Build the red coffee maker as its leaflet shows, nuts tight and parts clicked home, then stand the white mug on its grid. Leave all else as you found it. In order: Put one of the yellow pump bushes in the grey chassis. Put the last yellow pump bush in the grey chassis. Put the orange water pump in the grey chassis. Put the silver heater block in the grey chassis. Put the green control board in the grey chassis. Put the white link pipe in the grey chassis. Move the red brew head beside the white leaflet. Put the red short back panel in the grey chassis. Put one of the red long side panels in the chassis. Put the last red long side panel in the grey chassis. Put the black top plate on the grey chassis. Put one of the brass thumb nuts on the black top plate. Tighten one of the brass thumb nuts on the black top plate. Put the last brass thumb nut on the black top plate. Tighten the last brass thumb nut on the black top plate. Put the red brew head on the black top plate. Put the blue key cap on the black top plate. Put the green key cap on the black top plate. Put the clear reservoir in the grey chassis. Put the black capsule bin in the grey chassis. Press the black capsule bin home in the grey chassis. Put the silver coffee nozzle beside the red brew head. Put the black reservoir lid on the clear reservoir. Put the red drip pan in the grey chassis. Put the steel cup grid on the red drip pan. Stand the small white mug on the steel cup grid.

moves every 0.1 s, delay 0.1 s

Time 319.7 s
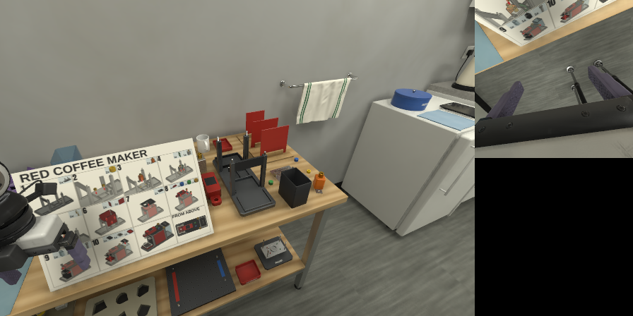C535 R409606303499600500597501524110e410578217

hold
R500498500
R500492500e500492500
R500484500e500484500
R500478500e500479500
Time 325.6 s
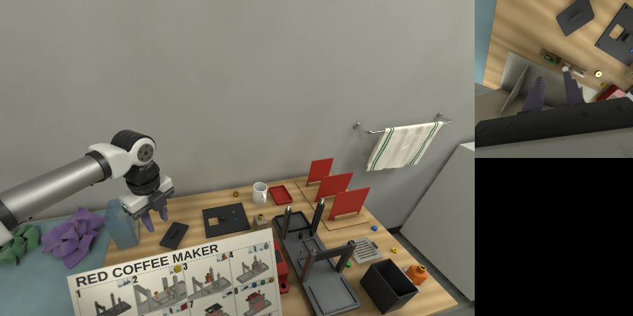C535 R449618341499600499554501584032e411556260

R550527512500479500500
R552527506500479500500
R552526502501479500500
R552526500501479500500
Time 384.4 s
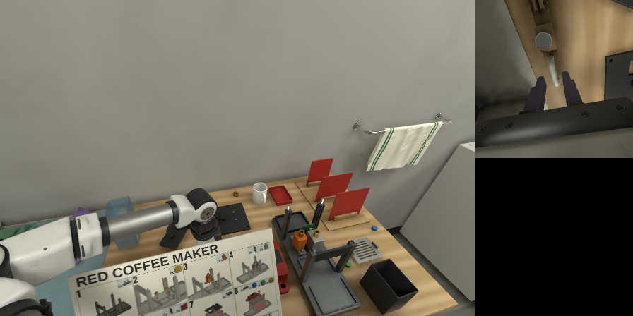C535 R476659340500600501476499597028e413575281

R500515500
R500508500
hold
R500500500
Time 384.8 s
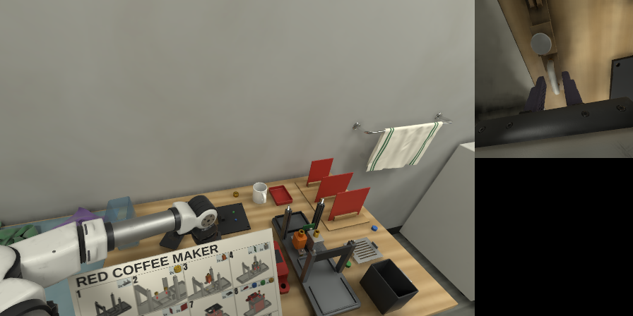C535 R476663340500600501476499597028e413577282

hold
R500500500500499500472
hold
hold
hold
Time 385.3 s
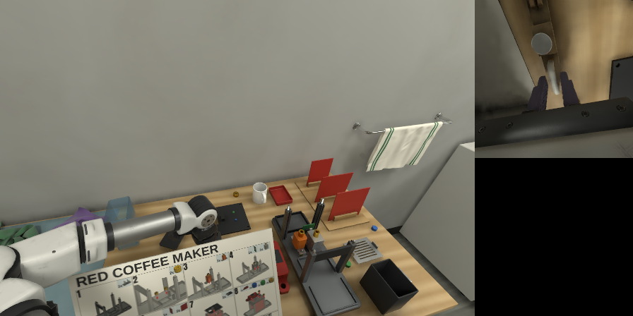C535 R476663340500600501475499597010e413577282

hold
hold
R500499500
R500492500
R500484500
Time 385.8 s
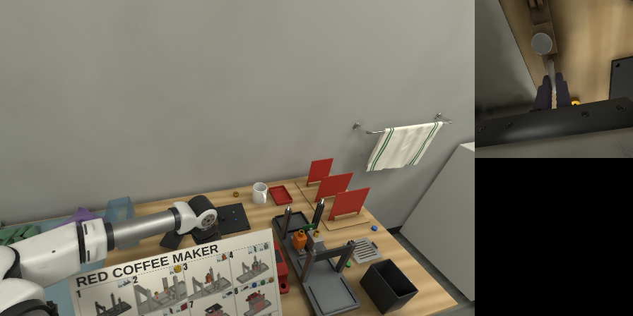C535 R476662340500600501475499597008e413576281

R500478500
R500476500
R499485500
R500495500
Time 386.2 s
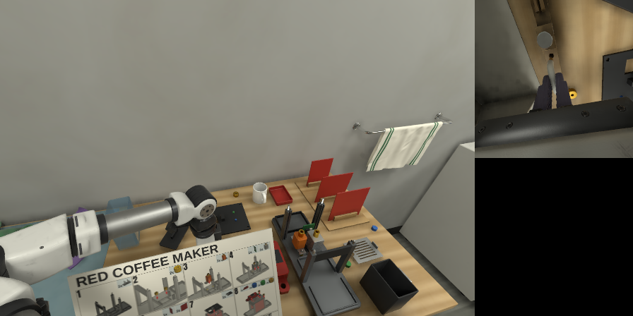C535 R476654340499600501475499597008e413572280

hold
hold
R509489502500501500500
R521478504500503500500
R535477507500504500500
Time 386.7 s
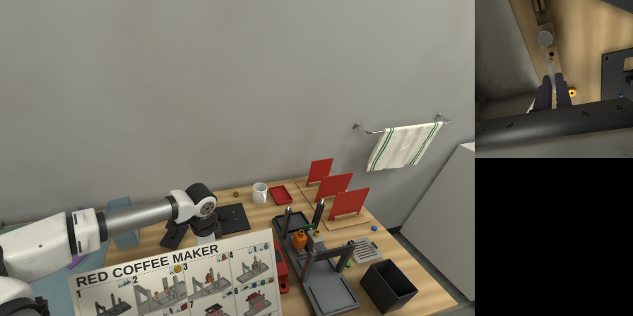C535 R479650341500600501476499597008e415569282

R546481509500504500500
R551485510500505500500
R553487510500505500500
R554487511500504500500
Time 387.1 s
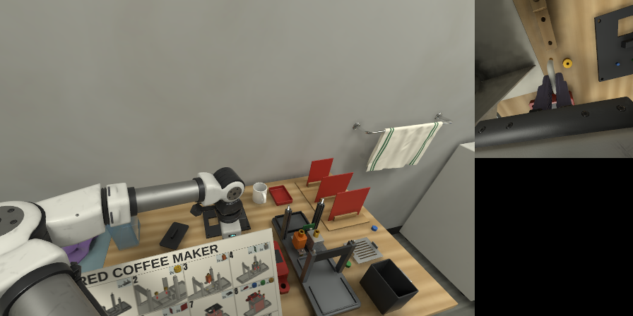C535 R496643344499600501482499598008e422567295

R554488511500505500500
R554488510500505500500e537501536
R554488510501505499500
R554489511501505499500
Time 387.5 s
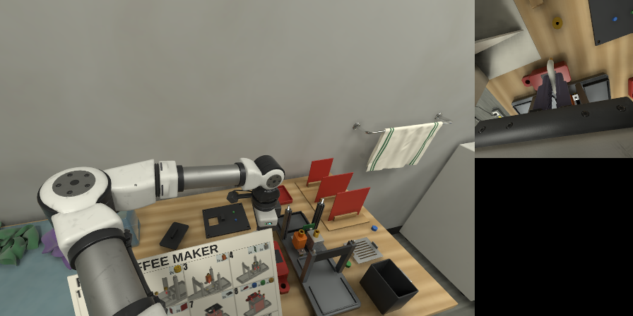C535 R520637349499600501489499599008e438565312

R554489511500505500500
R550491509500504500500
R544494508501503500500
R536498507501503500500
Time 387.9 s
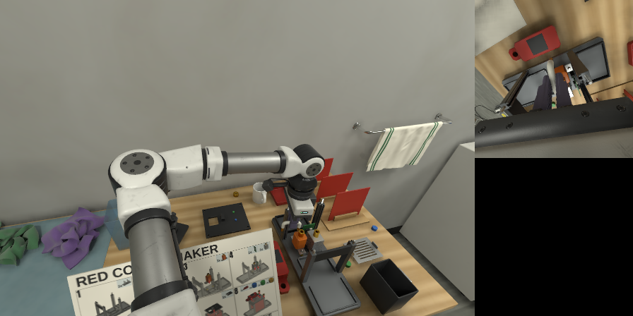C535 R543633353499600501496499600008e458565324

R529501506500503499500
R520507504500502499500
R512511502
R505508501
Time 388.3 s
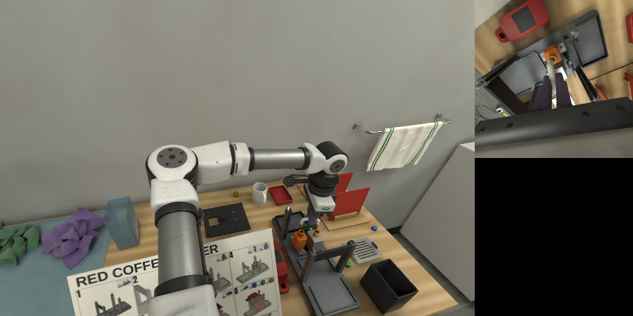C535 R556633356500600501500499600008e469566329

hold
hold
R500500500
hold
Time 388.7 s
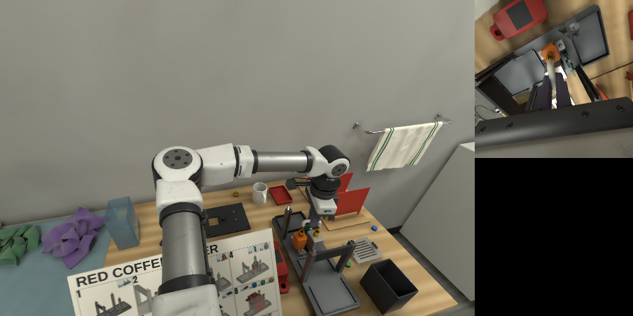C535 R557635356500600501500499600008e471567330

R500501500
R499503499
R499506499
R500509500
R500512500
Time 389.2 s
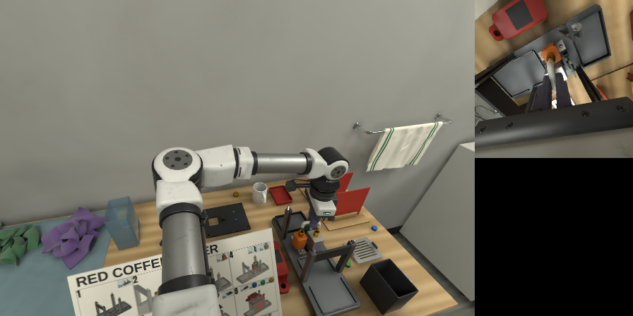C535 R557638356500600501500499600008e471568330

R500514500
R500511500
R500506500
R500503500
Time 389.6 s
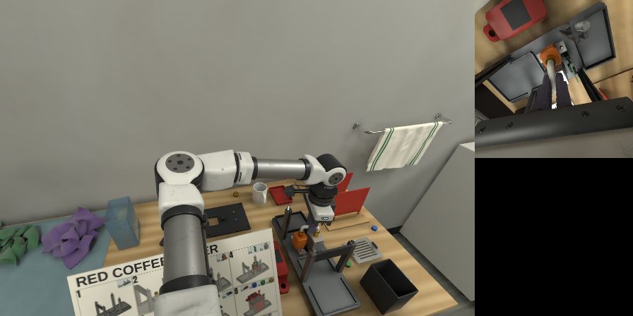C535 R557642356500600501500499600008e471571331

hold
hold
R500502500500500500520
hold
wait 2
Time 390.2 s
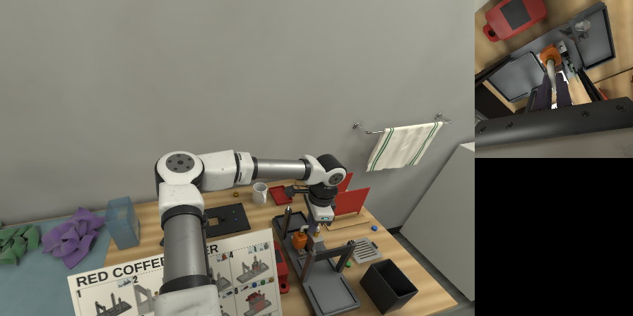C535 R557642356500600501500499600015e471571331

hold
hold
R500492500500502500500
R500476500500504500500
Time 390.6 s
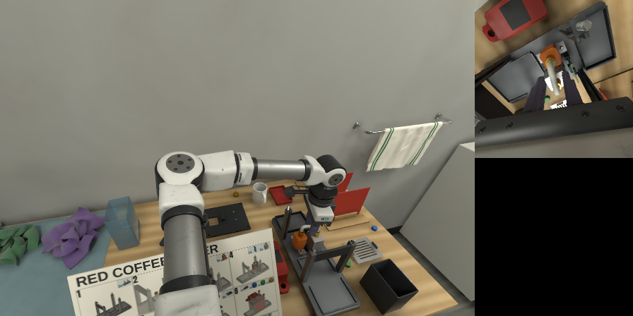C535 R557642356500600501500499600028e471571331

R491473497500512500500
R477485492500527500500
R475497491500529500500
R487501495500515500500
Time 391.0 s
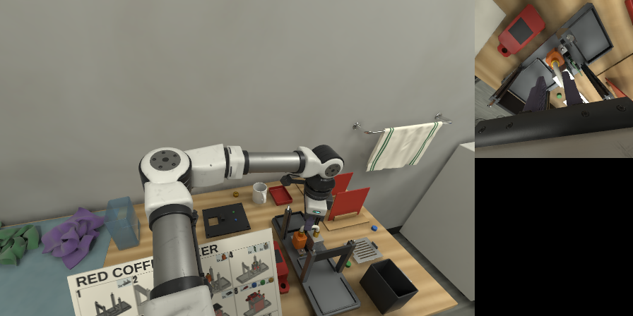C535 R551634354500600502527498596028e466567328

hold
R501500500499500501500
hold
R500500500500500500500
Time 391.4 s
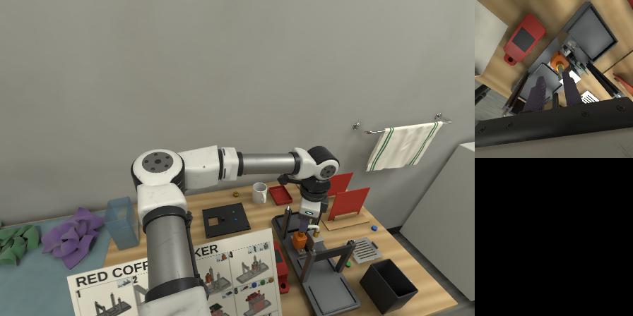C535 R549634353500600501535499594028e463567327

R492502497500509500540
R477505492500526500500
R467510488500537500500
R466514487500541500500
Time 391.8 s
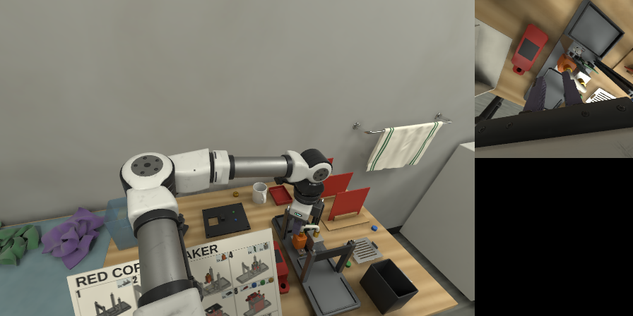C535 R543636351500600501557499582028e458568325

R470519488500541500500
R475526490500541500500
R482530493499535500500
R490530496499523501500
